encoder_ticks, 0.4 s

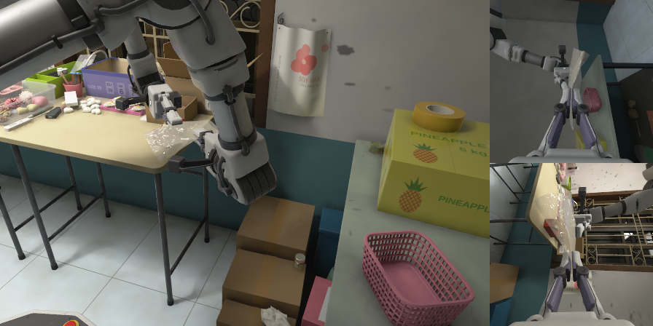R joints 120 2 102 86 -84 -72, 540 -45 927, 0 99 -10, 0 10 99, 2. L joints 123 1 109 88 -84 -77, 511 35 930, 0 -99 -11, 0 11 -99, 2. Torso joints 565. Camera 300 -670 1253, 42 75 -50, 88 -47 4
3418,2074,3214,3029,1093,1227,2,3444,2055,3288,3047,1096,1175,2,565

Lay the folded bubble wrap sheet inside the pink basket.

3557,2017,3253,2945,1312,1361,0,3444,2055,3288,3047,1096,1175,4,565
